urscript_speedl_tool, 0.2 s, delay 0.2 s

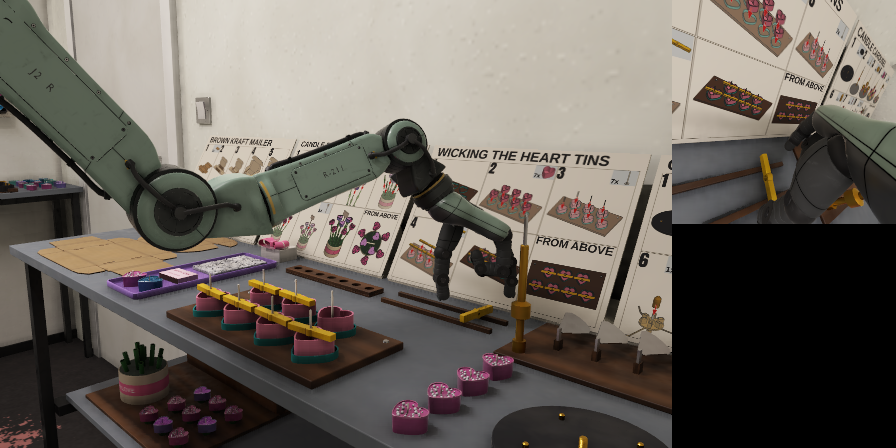R 223 273 885, 4 100 -2, 100 -4 0, 58, tips 20 4 149, 19 108 150, 8 53 89, -13 49 79. Base. Camera 329, 0 19 98, 100 0 0

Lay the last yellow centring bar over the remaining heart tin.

speedl(in_tool([-0.001, 0.003, 0.003, 0.04, 0.00, -0.66]), a=5)
rq_move(126)
set_thumb([0.000, 0.000, 0.000])
set_index([0.000, 0.000, 0.000])
set_middle([0.000, 0.000, 0.000])
set_ring([0.000, 0.000, 0.000])
set_base([0.000, 0.000, 0.00])
